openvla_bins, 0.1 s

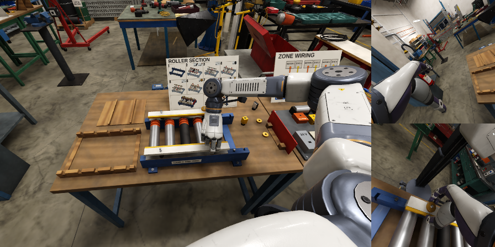R 113 84 646, 0 69 72, -8 72 -69, 39, tips 15 20 124, 24 74 125, 6 74 125, -10 40 66, -21 39 60. L -530 56 187, -19 35 92, 41 88 -25, 96, tips 15 12 123, 21 -106 124, 4 -106 125, -13 -107 122, -28 -104 102. Base. Camera 658, 0 -69 -72

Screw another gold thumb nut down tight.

128 128 128 128 128 128 100 128 130 128 128 126 128 128 126 128 128 128 128 128 128 128 128 128 128 128 128 128 255 128 128 128 128 128 128 128 128 128 128 128 128 128 128 128 128 128 128
